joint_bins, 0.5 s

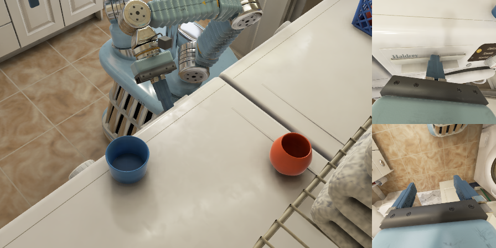R joints -51 9 -34 75 -15 103 14, 424 -203 905, 0 0 -100, 0 100 0, 94. L joints -42 -8 -22 102 -77 96 -89, 407 417 929, 21 79 -57, 97 -26 0, 0. Torso joints 254. Camera 839 819 1645, -47 -37 -80, -70 71 9

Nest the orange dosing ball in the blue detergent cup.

128 128 128 128 128 128 128 255 123 132 141 111 119 146 115 1 128
